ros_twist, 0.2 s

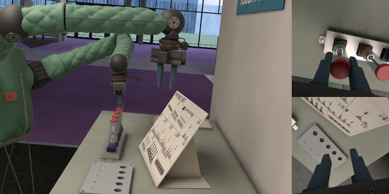R 952 -245 1182, 0 0 -100, 99 -16 0, 34. L 621 166 984, 10 4 -99, 30 -95 0, 28. Base. Camera 1300 -1466 1375, -32 93 -19, 94 34 8

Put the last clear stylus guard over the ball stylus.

right_twist: {linear: {x: -0.002, y: -0.001, z: 0.001}, angular: {x: 0.00, y: 0.00, z: 0.00}}
right_gripper: {position: 0.034}
left_twist: {linear: {x: -0.001, y: -0.001, z: -0.042}, angular: {x: 0.00, y: 0.00, z: 0.00}}
left_gripper: {position: 0.000}
cmd_vel: {linear: {x: 0.000, y: 0.000}, angular: {z: 0.00}}
